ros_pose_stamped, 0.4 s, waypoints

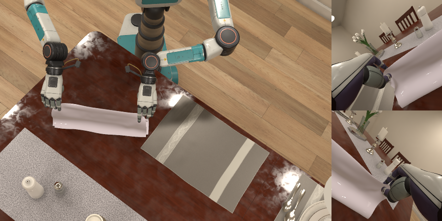R 524 -484 129, 31 -7 -95, 93 -19 31, 0, tips 17 44 120, 21 60 122, 4 51 124, -13 51 120, -28 60 108. L 594 -157 127, 31 -7 -95, -93 20 -31, 0, tips 19 -52 119, 21 -82 124, 4 -48 123, -12 -62 120, -27 -63 108. Camera 1191 -331 1557, -38 18 -91, 17 98 12
right_pose: {position: {x: 0.5241, y: -0.4835, z: 0.1286}, orientation: {x: 0.766, y: 0.624, z: 0.099, w: 0.123}}
right_gripper: {position: 0.0000}
right_thumb: {thumb_x: 0.0170, thumb_y: 0.0440, thumb_z: 0.1202}
right_index: {index_x: 0.0212, index_y: 0.0595, index_z: 0.1215}
right_middle: {middle_x: 0.0042, middle_y: 0.0507, middle_z: 0.1237}
right_ring: {ring_x: -0.0126, ring_y: 0.0514, ring_z: 0.1196}
right_little: {little_x: -0.0280, little_y: 0.0604, little_z: 0.1077}
left_pose: {position: {x: 0.5936, y: -0.1573, z: 0.1269}, orientation: {x: -0.621, y: 0.768, z: -0.123, w: 0.099}}
left_gripper: {position: 0.0000}
left_thumb: {thumb_x: 0.0193, thumb_y: -0.0522, thumb_z: 0.1189}
left_index: {index_x: 0.0206, index_y: -0.0820, index_z: 0.1235}
left_middle: {middle_x: 0.0036, middle_y: -0.0480, middle_z: 0.1231}
left_ring: {ring_x: -0.0123, ring_y: -0.0620, ring_z: 0.1196}
left_little: {little_x: -0.0272, little_y: -0.0633, little_z: 0.1080}

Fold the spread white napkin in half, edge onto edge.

right_pose: {position: {x: 0.4908, y: -0.4776, z: 0.1022}, orientation: {x: 0.759, y: 0.618, z: 0.128, w: 0.156}}
right_thumb: {thumb_x: 0.0160, thumb_y: 0.0498, thumb_z: 0.1173}
right_index: {index_x: 0.0212, index_y: 0.0585, index_z: 0.1212}
right_middle: {middle_x: 0.0046, middle_y: 0.0463, middle_z: 0.1214}
right_little: {little_x: -0.0280, little_y: 0.0605, little_z: 0.1078}
left_pose: {position: {x: 0.5602, y: -0.1502, z: 0.1013}, orientation: {x: -0.616, y: 0.762, z: -0.156, w: 0.127}}
left_thumb: {thumb_x: 0.0166, thumb_y: -0.0551, thumb_z: 0.1175}
left_index: {index_x: 0.0205, index_y: -0.0821, index_z: 0.1237}
left_middle: {middle_x: 0.0041, middle_y: -0.0437, middle_z: 0.1208}
left_little: {little_x: -0.0271, little_y: -0.0635, little_z: 0.1080}
